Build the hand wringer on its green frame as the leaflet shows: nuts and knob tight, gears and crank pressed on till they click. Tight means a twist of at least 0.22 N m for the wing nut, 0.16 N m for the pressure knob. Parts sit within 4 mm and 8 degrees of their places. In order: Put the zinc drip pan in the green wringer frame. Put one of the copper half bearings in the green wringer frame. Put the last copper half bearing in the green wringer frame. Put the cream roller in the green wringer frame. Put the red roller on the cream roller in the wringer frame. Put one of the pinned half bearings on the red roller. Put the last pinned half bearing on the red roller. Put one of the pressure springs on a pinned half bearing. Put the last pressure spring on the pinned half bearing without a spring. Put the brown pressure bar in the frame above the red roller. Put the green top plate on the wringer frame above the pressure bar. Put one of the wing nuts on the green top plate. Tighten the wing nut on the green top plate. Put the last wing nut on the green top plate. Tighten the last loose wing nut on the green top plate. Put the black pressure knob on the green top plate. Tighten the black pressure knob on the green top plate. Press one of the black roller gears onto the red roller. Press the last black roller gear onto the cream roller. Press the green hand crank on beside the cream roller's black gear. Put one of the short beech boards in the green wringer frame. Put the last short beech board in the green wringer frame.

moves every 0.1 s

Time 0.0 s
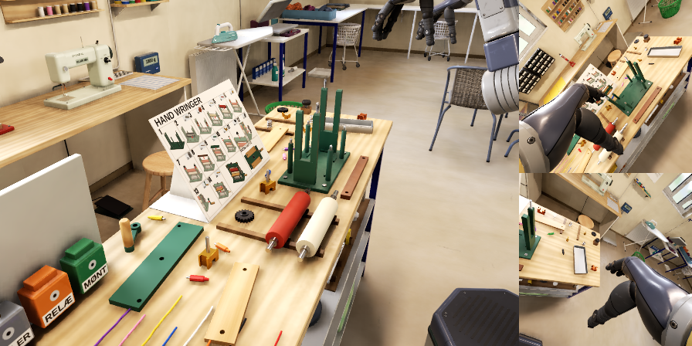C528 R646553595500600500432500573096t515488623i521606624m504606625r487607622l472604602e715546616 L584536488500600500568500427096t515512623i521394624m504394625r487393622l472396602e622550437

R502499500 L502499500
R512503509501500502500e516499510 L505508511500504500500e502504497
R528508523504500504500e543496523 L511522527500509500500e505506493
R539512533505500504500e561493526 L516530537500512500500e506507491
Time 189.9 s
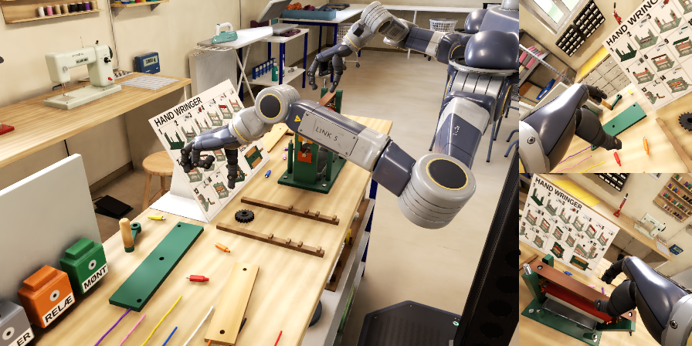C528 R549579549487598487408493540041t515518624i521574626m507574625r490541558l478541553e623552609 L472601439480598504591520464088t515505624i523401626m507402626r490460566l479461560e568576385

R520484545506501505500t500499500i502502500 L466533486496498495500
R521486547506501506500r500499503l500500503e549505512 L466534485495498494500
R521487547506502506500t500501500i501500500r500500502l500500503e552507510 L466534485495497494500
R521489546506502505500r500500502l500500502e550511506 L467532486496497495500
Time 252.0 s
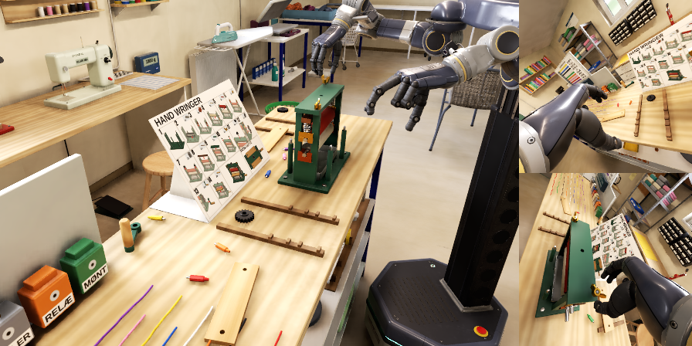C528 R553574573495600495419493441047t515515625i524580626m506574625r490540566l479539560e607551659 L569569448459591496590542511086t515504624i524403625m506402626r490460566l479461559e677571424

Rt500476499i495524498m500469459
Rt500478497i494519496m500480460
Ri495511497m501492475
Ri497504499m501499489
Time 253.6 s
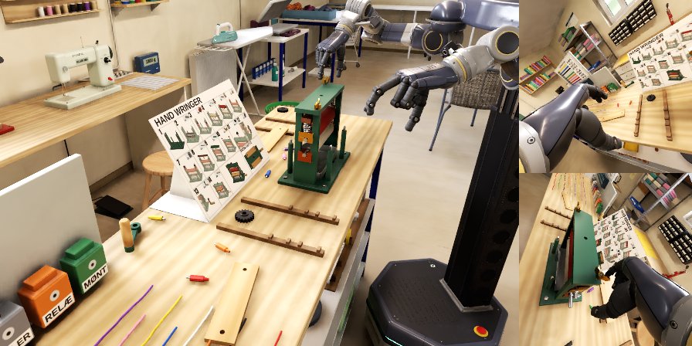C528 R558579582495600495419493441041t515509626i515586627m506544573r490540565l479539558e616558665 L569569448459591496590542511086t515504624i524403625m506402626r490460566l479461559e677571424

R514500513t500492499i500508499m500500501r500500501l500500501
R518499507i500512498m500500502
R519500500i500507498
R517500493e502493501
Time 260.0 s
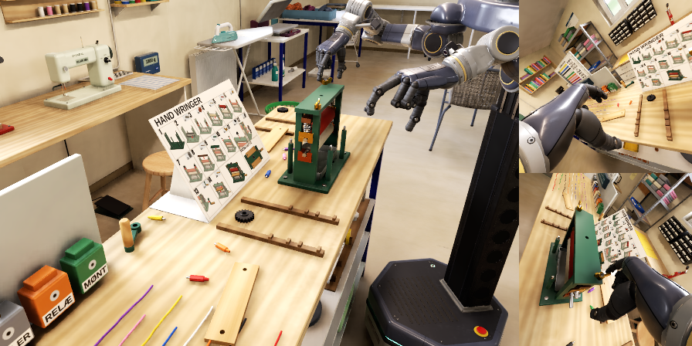C528 R558581581495600495420493441055t515501625i517597625m506544574r490540566l479539559e616558665 L569569448459591496590542511086t515504624i524403625m506402626r490460566l479461559e676572424

Ri497498500
R501500501i498496500
Ri499495500
R502500502
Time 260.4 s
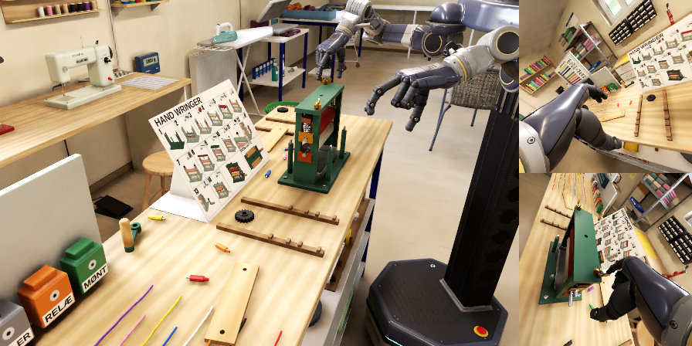C528 R558581582495600495420493441054t515501625i515596625m506544574r490540566l479539559e616558666 L569569448459591496590542511086t515504624i524403625m506402626r490460566l479461559e676572424

R505500506i499496501
R507499508i499496501
R508499508i500495501e508498504
R509500506i500495501
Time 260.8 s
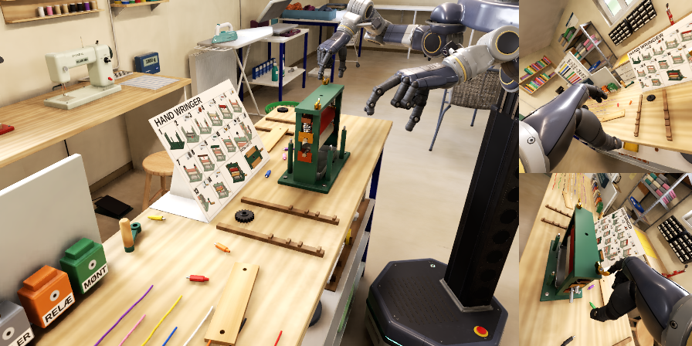C528 R560581584494600495419493441054t515501625i514595625m506544574r490540566l479539559e619558667 L569569448459591496590542511086t515504624i524403625m506402626r490460566l479461559e676572424

R511500503i501495501
R512500501i501494501
R513500498
R513499496
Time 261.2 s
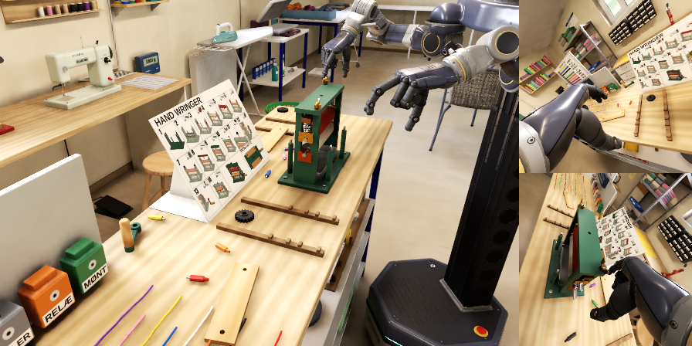C528 R564581585494600495419493442054t515501625i513596625m506544574r490540566l479539559e621558669 L569569448459591496590541511086t515504624i524403625m506402626r490460566l479461559e676572424

R512499494i503492501
R512499492i504490502
R512499489i505489502
R511499488i506488502
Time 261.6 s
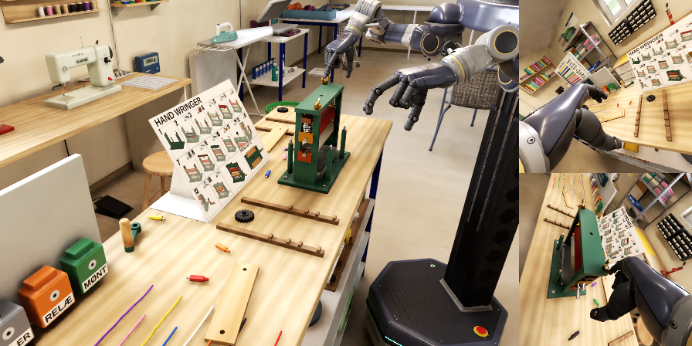C528 R566581584494600496418493444055t515501625i511597624m506544574r490540566l479539559e621557668 L568569449459591496590541510086t515504624i524403625m506402626r490460566l479461559e676572424

Ri507487502
Ri507487502
Ri508487502
Ri508487502
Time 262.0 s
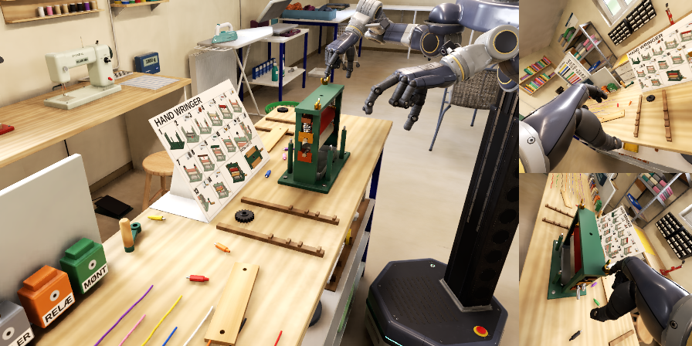C528 R566581583494600496417493445054t515501625i511596624m506544574r490540566l479539559e620557668 L568569449459591496590541510086t515504624i524403625m506402626r490460566l479461559e677572424

Ri509486503
R510499490
R510499488i510485503
R511500488
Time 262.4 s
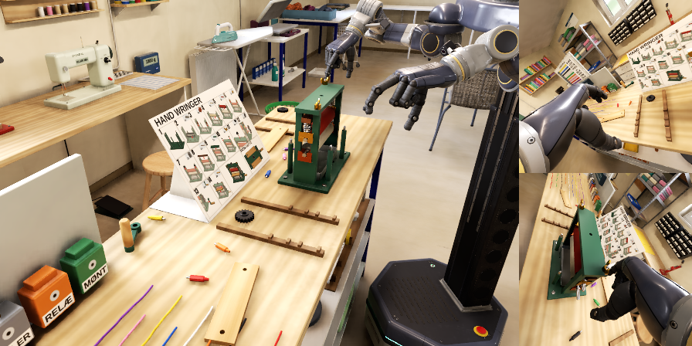C528 R566581583494600496417493445053t515501625i511595625m506544574r490540566l479539559e620556668 L569569449459591496590541510086t515504624i524403625m506402626r490460566l479461559e677572424

R511500488i511485502
R511500488
Ri512485502
hold
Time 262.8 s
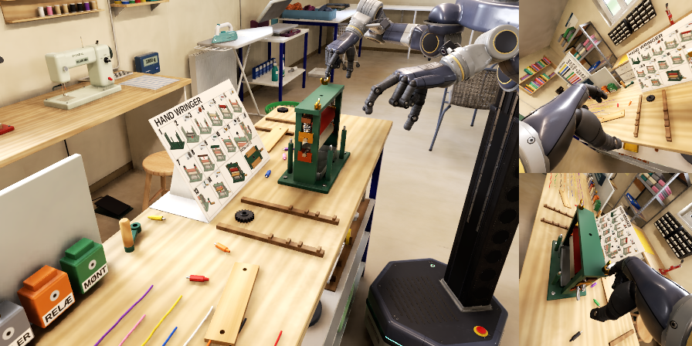C528 R565581583494600496416492446053t515501625i512593625m506544574r490540566l479539559e620556668 L568569449459591496590541510086t515504624i524403625m506402626r490460566l479461559e677572424

Ri513486502
R510499490
R504492499
R498485509i511485501e505499503
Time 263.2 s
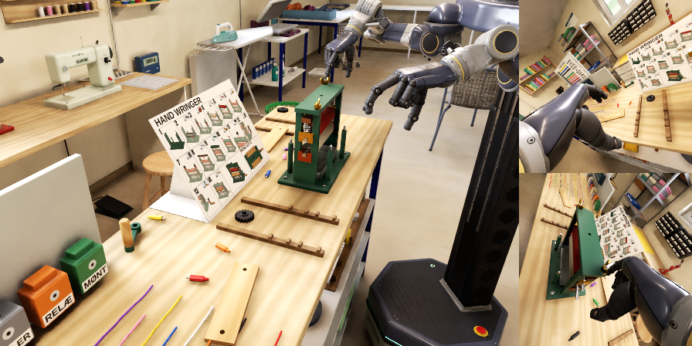C528 R565580584495600496417493445051t515501625i518591626m506544574r490540566l479539559e620556668 L568569449459591496590541510086t515504624i524403625m506402626r490460566l479461559e677572424

R497478515500495500500
R498480521i503498500
R495498533500500500500i494511500
R492516545501501499500i491513499e526521510
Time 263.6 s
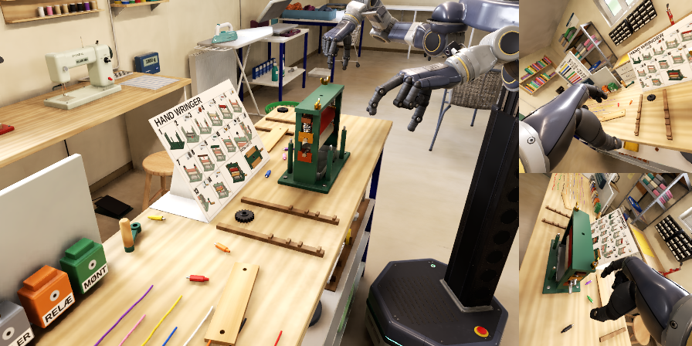C528 R564574593495600496419493442047t515501625i524583627m506544574r490540566l479539559e626558671 L570569447458591496590542511086t515504624i524403625m506402626r490460566l479461559e677572424

R493524549501501499500i492510499e531524510
R495524548501502499500e529524507
R496524547e525523503
R495524547501501500500e524520502
